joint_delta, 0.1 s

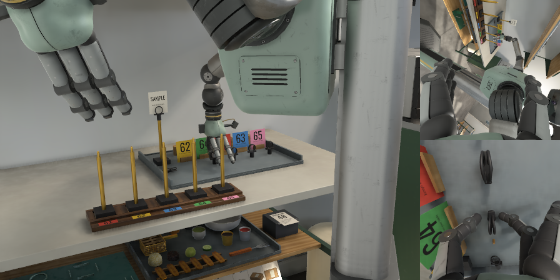R joints 82 74 -123 71 -50 10 -42, 402 -635 32, 0 0 -100, -69 73 0, 31, tips 0 -25 145, 23 103 129, 0 24 147, -23 101 131. L joints 56 142 -61 129 -41 85 -132, 206 365 495, 11 -87 -47, 24 -44 87, 126, tips 0 76 145, 23 -74 147, 0 -74 147, -23 -74 147. Torso joints 895. Base. Camera -89 827 527, 32 -91 -27, -95 -32 -3

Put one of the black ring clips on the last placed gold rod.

R496498500500505500502499t500500500i500500500m500500500r500502498 Li500500500m500500500r500500500 B500500500
